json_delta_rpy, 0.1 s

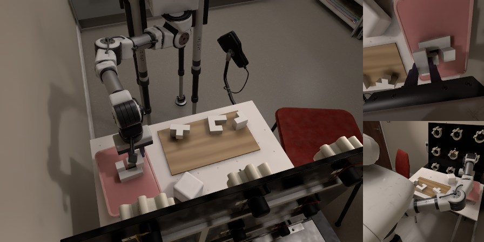R 760 -298 131, -1 0 -100, 8 -100 0, 25. Base. Camera 1216 -295 902, -57 19 -80, 30 95 1

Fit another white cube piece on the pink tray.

{"arm": {"position": {"x": -0.4, "y": -0.1, "z": -1.0}, "grip": 0.13}}
